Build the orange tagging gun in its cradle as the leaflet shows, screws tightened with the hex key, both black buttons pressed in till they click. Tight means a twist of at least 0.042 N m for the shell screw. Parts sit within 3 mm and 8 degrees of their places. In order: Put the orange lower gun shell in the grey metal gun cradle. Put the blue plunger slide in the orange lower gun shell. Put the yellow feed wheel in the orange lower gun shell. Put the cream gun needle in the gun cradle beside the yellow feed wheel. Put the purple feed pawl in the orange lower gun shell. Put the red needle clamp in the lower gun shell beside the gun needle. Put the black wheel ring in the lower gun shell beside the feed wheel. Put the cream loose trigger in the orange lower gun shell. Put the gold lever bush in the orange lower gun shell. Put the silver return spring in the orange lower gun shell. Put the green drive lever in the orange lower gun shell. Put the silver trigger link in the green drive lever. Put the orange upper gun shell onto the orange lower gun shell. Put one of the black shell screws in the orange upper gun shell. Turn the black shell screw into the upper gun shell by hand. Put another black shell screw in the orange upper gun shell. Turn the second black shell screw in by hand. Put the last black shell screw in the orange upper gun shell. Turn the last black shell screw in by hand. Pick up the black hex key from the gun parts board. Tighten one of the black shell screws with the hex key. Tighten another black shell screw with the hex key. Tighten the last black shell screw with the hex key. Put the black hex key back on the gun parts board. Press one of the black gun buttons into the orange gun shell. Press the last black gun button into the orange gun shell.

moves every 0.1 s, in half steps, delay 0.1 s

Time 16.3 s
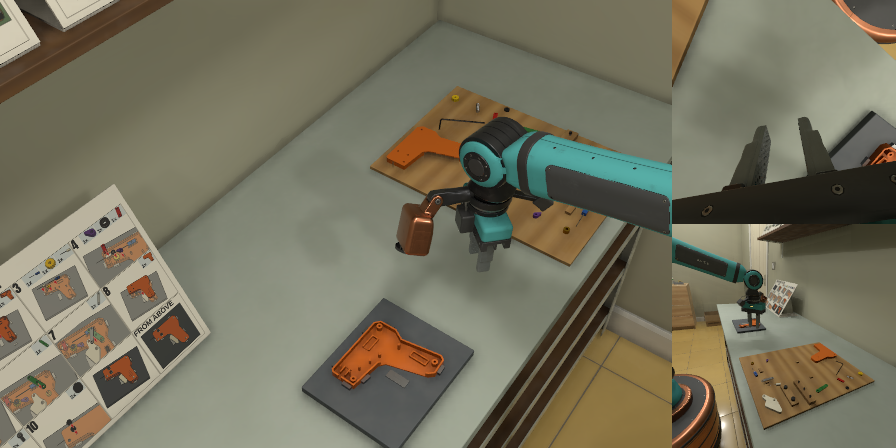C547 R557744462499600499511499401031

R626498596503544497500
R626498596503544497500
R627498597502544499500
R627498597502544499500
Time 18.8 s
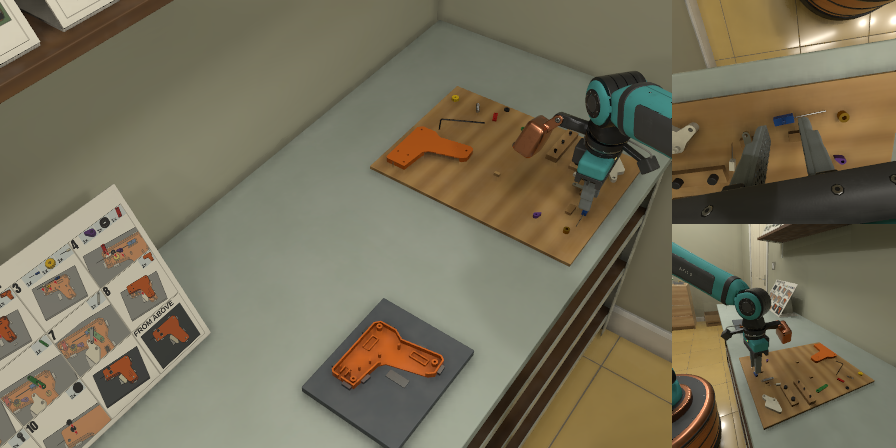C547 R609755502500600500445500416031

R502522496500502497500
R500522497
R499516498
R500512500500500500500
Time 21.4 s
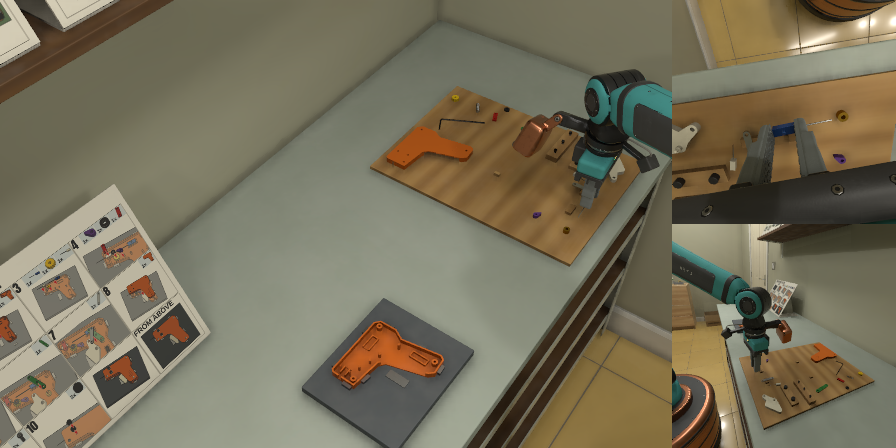C547 R609754502501600499445500417023

R451450463
R418456438501502502500
R389474415
R374486407501504502500
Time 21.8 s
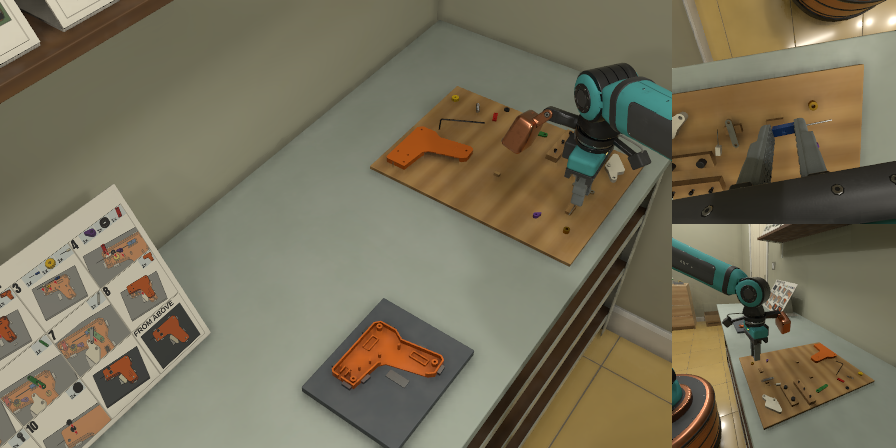C547 R598747494501600500444501417023

R369494404
R369498404498504501500
R370498402
R370498402
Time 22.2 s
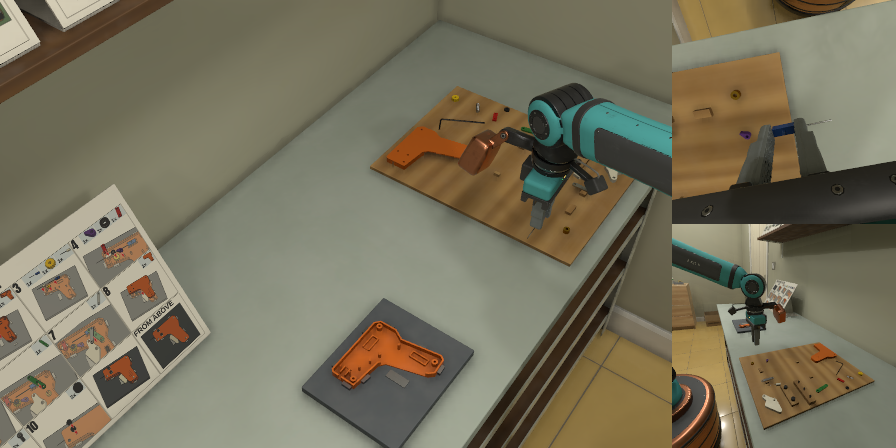C547 R577747478501600501442501418023

R369498404498502501500
R369500404
R369500404500504503500
R369500404
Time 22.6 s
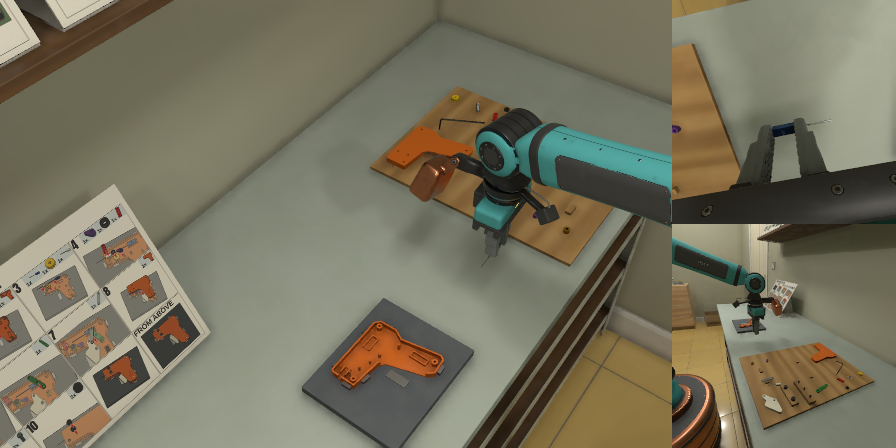C547 R555747463501600501442501419023

R369498404
R367498402498502501500
R369498404
R370500402498504501500
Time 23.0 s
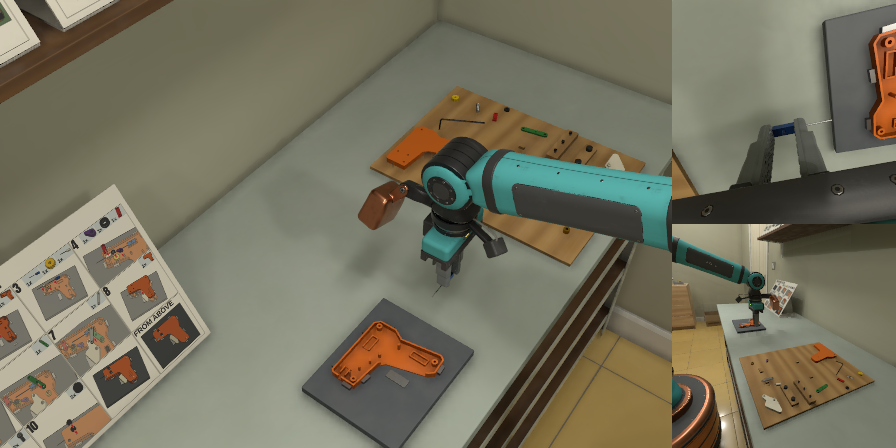C547 R533747447501600501440501420023

R373502405
R378508409
R394518422497502503500
R417530437
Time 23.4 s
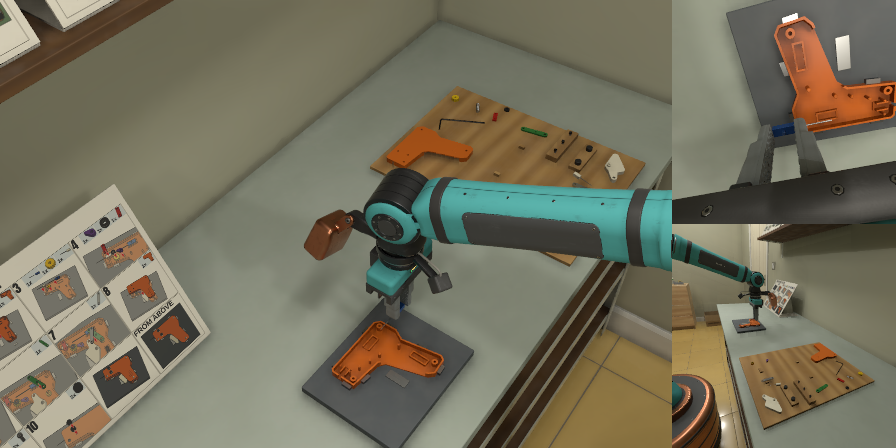C547 R513748432501600501439501421023

R447538461
R473538480500502503500
R492528494
R500514497
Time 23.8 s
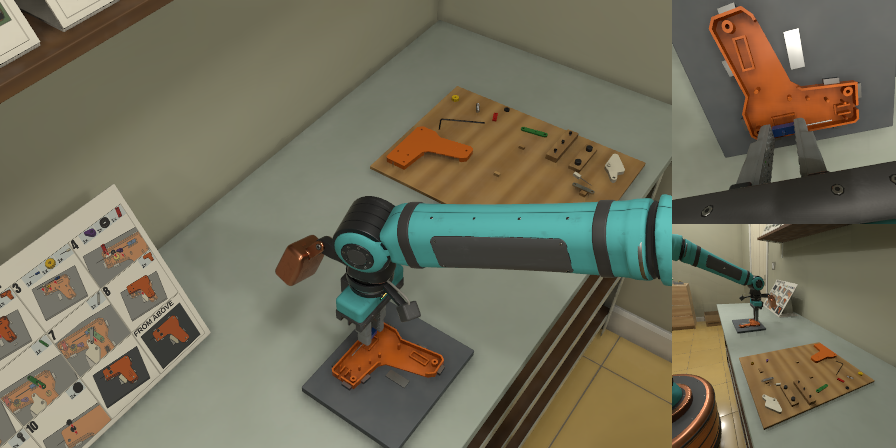C547 R506754427500600500438500421023

hold
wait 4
R503496500
R504496502
hold
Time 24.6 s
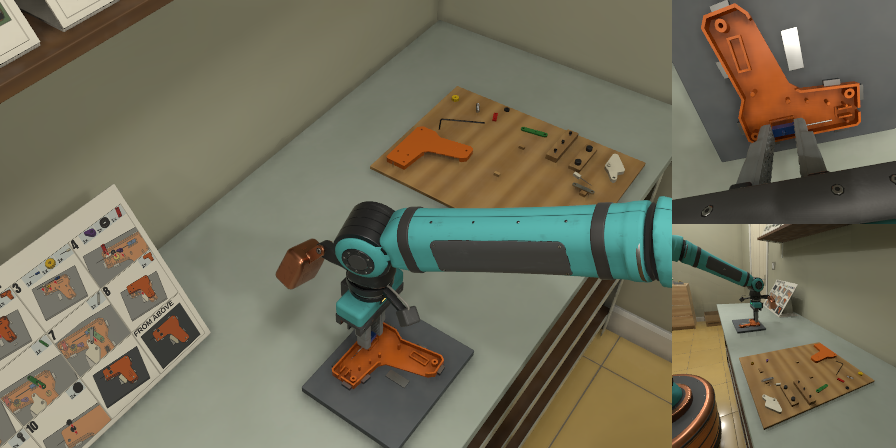C547 R506755427500600500438500421023

hold
hold
hold
R502502499500498500500
R502506499500496500500
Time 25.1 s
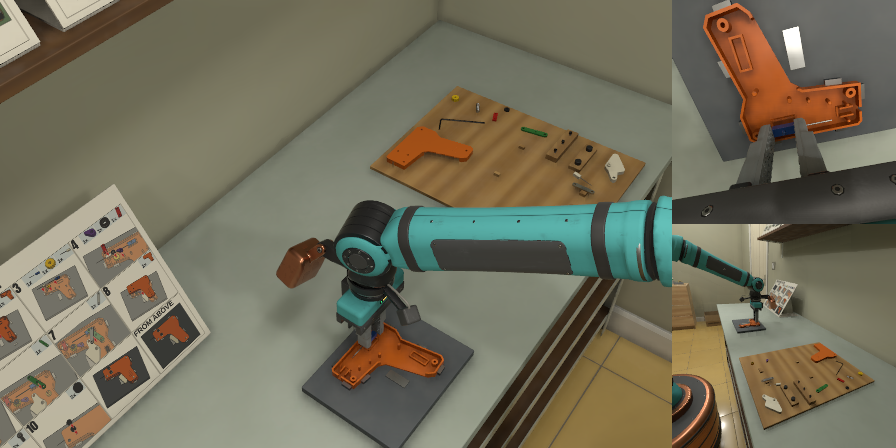C547 R506755428500600500439500421023

R502508499
R502508499
R502506499
R502504499
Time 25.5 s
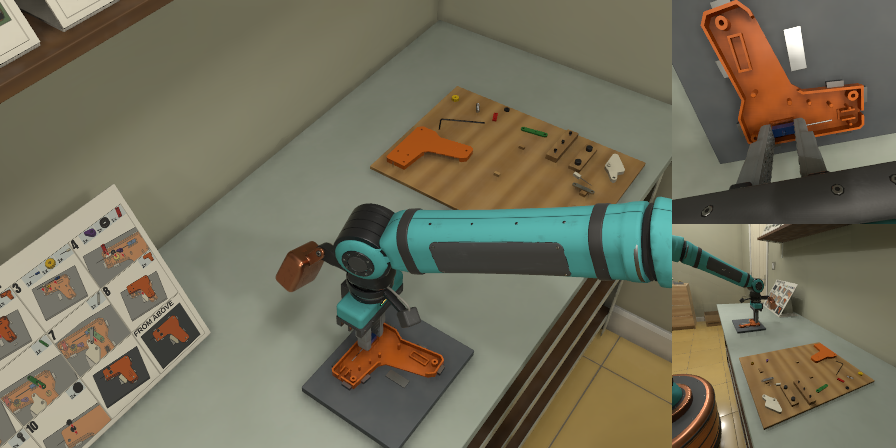C547 R506757427500600500440500420023

R503502497
R506500498
hold
hold
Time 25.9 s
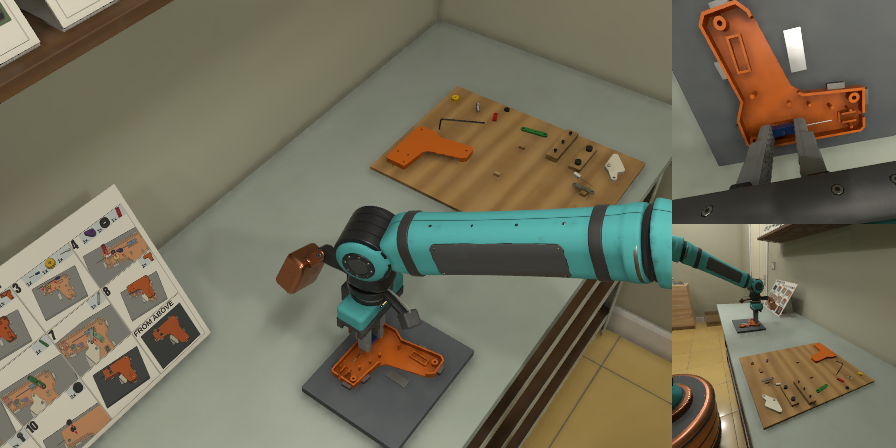C547 R506757427500600500440500420023

R506498501
R507498502
R505500503
R504500502
R503502500
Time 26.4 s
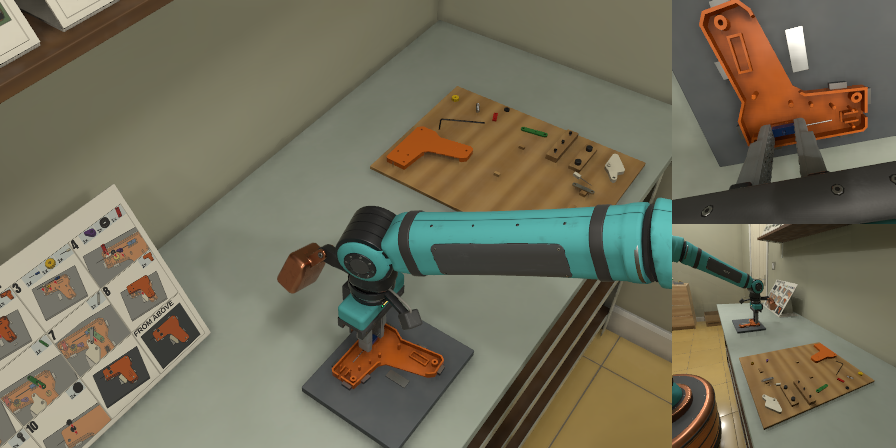C547 R507757428499600500440500420023

R502500499
R500500497
hold
R502498499
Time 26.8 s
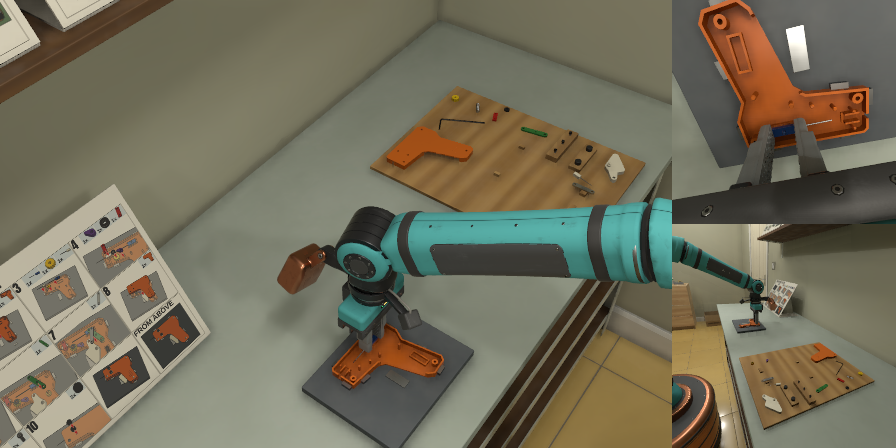C547 R506758428500600500440500420023

hold
hold
R503496500500500500514
R502496499500500500503
hold
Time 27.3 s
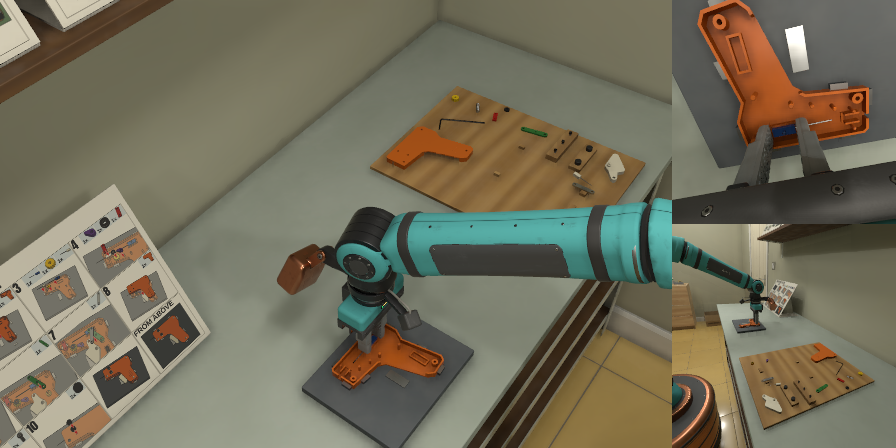C547 R506758428500600500440500420026

R502492499
R503484500
R503474500
R505456509
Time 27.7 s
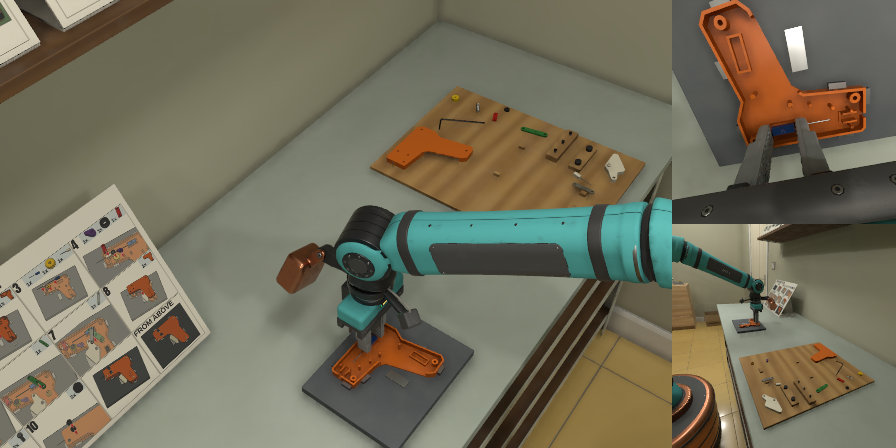C547 R506756428500600500440500420026

R510436525500498500500
R521430557
R533442597500496500500
R543464631500496500500
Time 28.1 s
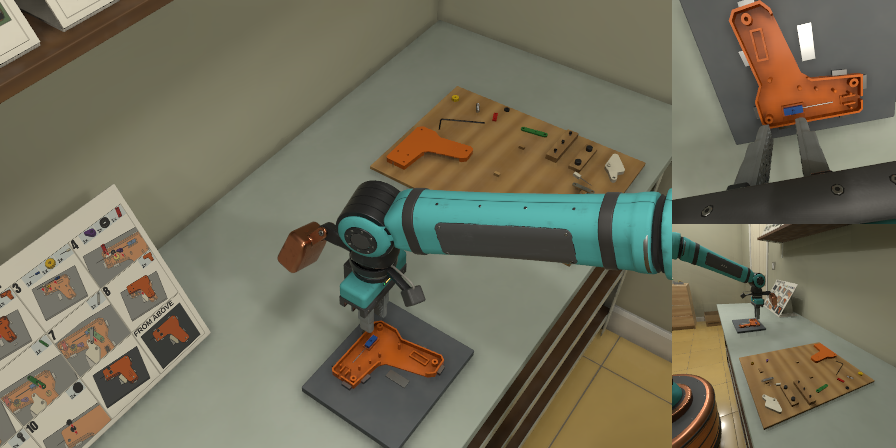C547 R509746435500600500441500420026

R548484650500494500500
R551492653
R552496654502494499500
R552498654502494499500
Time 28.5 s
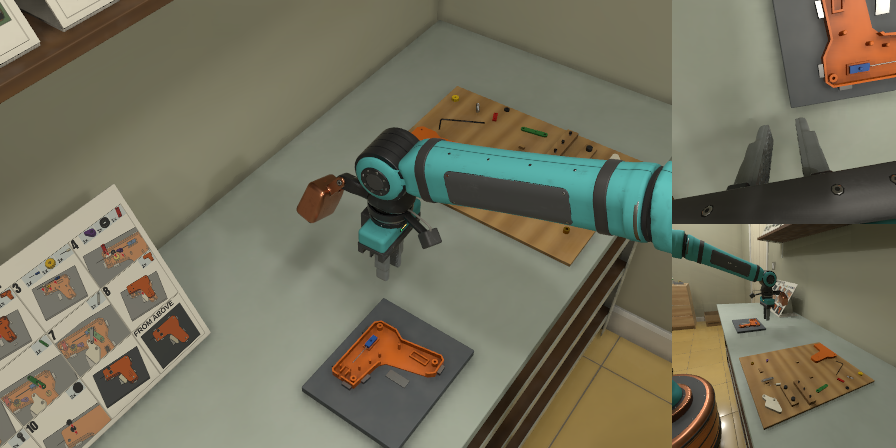C547 R516744460500600499443499418026

R552498657
R550500655502494499500
R550500655
R550500655503494500500
